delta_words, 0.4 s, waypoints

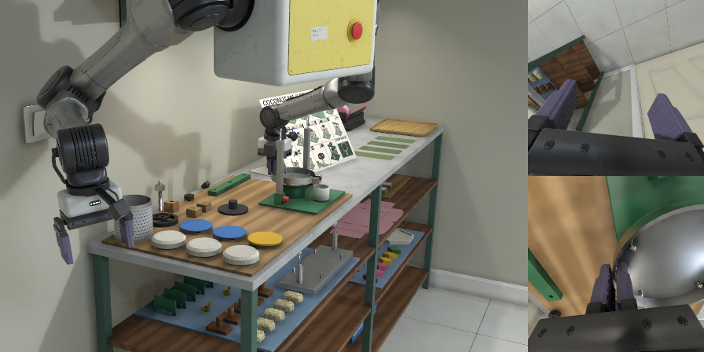R 42 578 2054, 1 100 -2, 90 -1 -43, 7. L -276 440 1076, 7 100 6, -86 9 -50, 94. Base. Camera 668, 0 28 96, 100 -2 0

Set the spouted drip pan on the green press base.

R down 1 open 14 L right 0 B500500500
